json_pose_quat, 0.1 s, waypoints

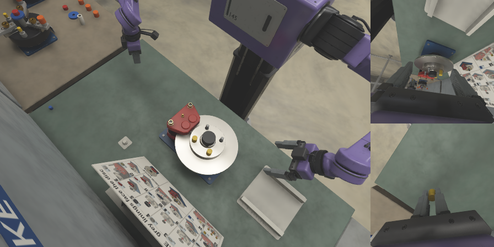R 377 -327 120, 0 -1 -100, 56 83 0, 18. L 354 351 199, 16 -62 -77, 97 25 0, 94. Base. Camera 735 281 888, -34 -28 -90, -71 70 5
{"right": {"position": [0.377, -0.327, 0.120], "rotation": [0.002, 0.292, 0.956, -0.002], "gripper": 0.018}, "left": {"position": [0.354, 0.351, 0.199], "rotation": [0.272, 0.576, 0.743, -0.208], "gripper": 0.094}, "base": [0.000, 0.000, 0.000]}

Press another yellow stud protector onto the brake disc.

{"right": {"position": [0.389, -0.259, 0.161], "rotation": [0.000, 0.309, 0.951, -0.001], "gripper": 0.000}, "left": {"position": [0.355, 0.350, 0.199], "rotation": [0.271, 0.578, 0.741, -0.208]}}
